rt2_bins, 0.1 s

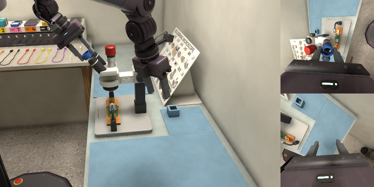R 619 -201 266, 26 0 -97, 57 -81 15, 60. L 387 54 308, 57 -1 -82, -82 2 -57, 39. Base. Camera 478 -889 655, 10 86 -49, 99 -12 -1

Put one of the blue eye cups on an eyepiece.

0 128 128 128 128 128 128 116 129 128 127 128 128 128 204 128 128 128
